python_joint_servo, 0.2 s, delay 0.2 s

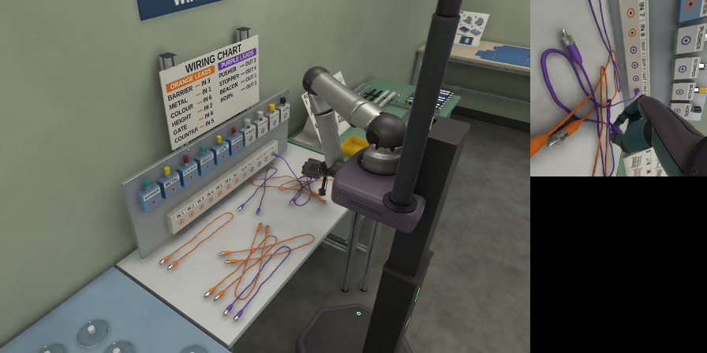R joints 23 83 -9 113 -4 -74 -43, 425 -240 55, 23 -63 -74, 97 24 9, 0, tips 15 36 124, 17 59 126, 7 44 66, -10 40 58, -21 40 53. Torso joints 932. Base. Camera -253 1022 1055, 49 -66 -58, -80 -59 0
arm.servo_j([0.409, 1.443, -0.162, 1.978, -0.078, -1.287, -0.747])
arm.gripper.move(0.000)
arm.move_thumb(0.015, 0.036, 0.124)
arm.move_index(0.017, 0.059, 0.126)
arm.move_middle(0.007, 0.044, 0.066)
arm.move_ring(-0.010, 0.040, 0.058)
arm.move_little(-0.021, 0.040, 0.053)
torso.move(0.932)
base.move(0.000, 0.000, 0.000)

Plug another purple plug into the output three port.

arm.servo_j([0.454, 1.340, -0.360, 1.872, -0.779, -1.330, -0.568])
arm.move_thumb(0.018, 0.062, 0.114)
arm.move_index(0.021, 0.031, 0.113)
arm.move_middle(0.007, 0.045, 0.063)
arm.move_ring(-0.010, 0.041, 0.057)
arm.move_little(-0.021, 0.041, 0.051)
